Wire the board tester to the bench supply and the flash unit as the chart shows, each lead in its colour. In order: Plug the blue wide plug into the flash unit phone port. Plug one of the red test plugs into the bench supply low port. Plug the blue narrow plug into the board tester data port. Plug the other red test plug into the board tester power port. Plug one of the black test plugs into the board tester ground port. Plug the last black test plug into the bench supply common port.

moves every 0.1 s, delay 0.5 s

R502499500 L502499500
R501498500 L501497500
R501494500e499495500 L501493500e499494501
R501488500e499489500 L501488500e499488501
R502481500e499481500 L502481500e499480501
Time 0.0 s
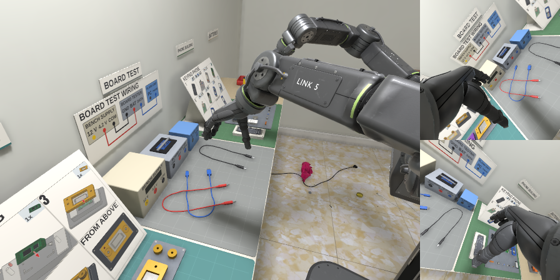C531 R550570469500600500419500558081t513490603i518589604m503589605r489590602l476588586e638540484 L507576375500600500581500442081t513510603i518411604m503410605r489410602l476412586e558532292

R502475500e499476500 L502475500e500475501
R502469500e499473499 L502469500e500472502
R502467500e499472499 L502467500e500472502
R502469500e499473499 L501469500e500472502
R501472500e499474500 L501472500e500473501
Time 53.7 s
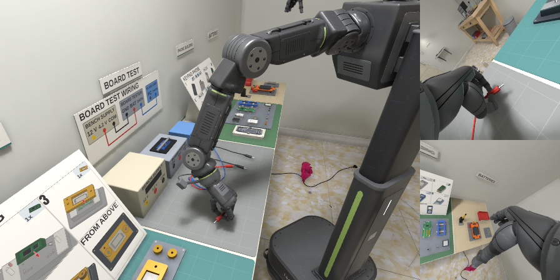C531 R603520581500600500456500590081t513490603i518589604m503589605r489590602l476588586e688491552 L504642372501600500422501562001t514471590i516454592m505462553r491464547l482465543e520534403

hold
hold
L498499501500503500500
L494499501500505500500
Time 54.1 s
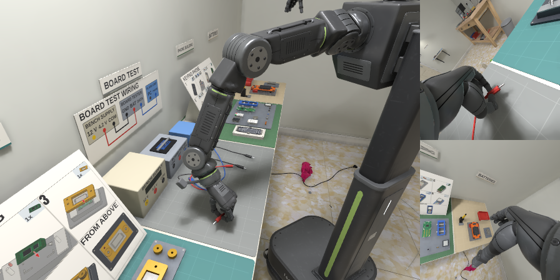C531 R603520581500600500456500590081t513490603i518589604m503589605r489590602l476588586e688491552 L504642372500600500423500564001t515471590i516454592m505462553r491464547l482465543e520533403

L490499503500508500500
L489499504500509500500
L487498505500511501500
L485498506500512501500
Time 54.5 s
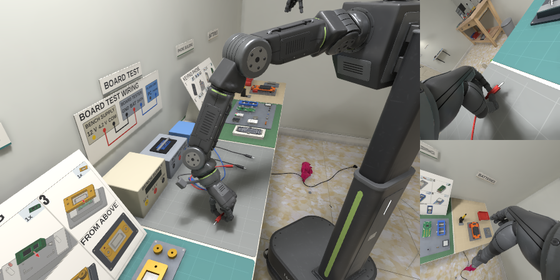C531 R603520581500600500456500590081t513490603i518589604m503589605r489590602l476588586e688491552 L504642372501600500423500564001t516471590i516454592m505462553r491464547l482465543e520534403

L484498507500514501500
L484498507500514500500
L483498509500515500500
L482499510500516500500
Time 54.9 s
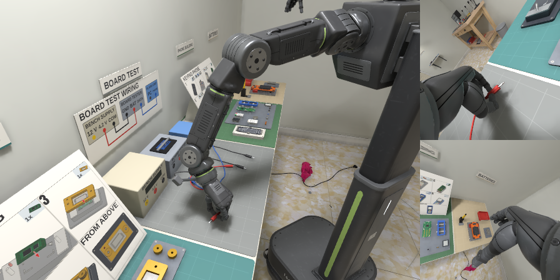C531 R603520581500600500456500590081t513490603i518589604m503589605r489590602l476588586e688491552 L501642373501600500429501570001t516471590i516454592m505462553r491464547l482465543e520534404

L482499511500517501500
L482499511500517501500
L482498512500517501500
L482498513500517500500
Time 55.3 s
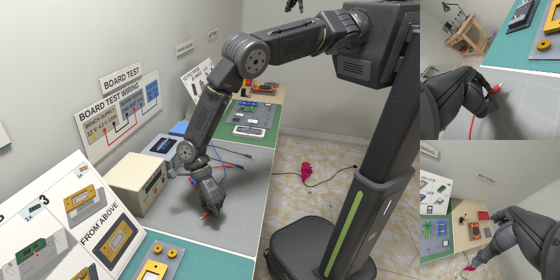C531 R603520581500600500456500590081t513490603i518589604m503589605r489590602l476588586e688491552 L495641375501600500441500581001t516471590i516454592m505462553r491464547l482465543e519534404

L482499513500517500500
L481500514500518500500
L481500513500518501500
L481499513501517501500
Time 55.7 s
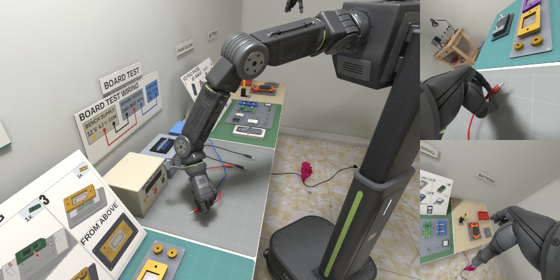C531 R603520581500600500456500590081t513490603i518589604m503589605r489590602l476588586e688491552 L488641379501600500458500591001t516471590i516454592m505462553r491464547l482465543e519534405

L482499512501517501500
L483499512500516501500t500491496i502510493
L484499511500516501500
L484499511500515500500
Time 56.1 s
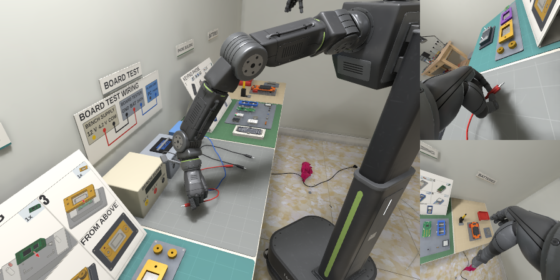C531 R603520581500600500456500590081t513490603i518589604m503589605r489590602l476588586e688491552 L481641384501600500478501598001t516471590i516454592m505462553r491464547l482465543e518535406

L485499510500515500500
L485499509500514500500
L486499508500512501500
L488499507500511501500
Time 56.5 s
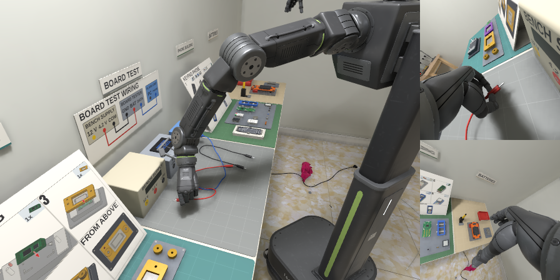C531 R603520581500600500456500590081t513490603i518589604m503589605r489590602l476588586e688491552 L475641389501600500498500600001t515471590i516454592m505462553r491464547l482465543e518536408

L490499506500510501500
L492499504500509500500
L495499503
hold
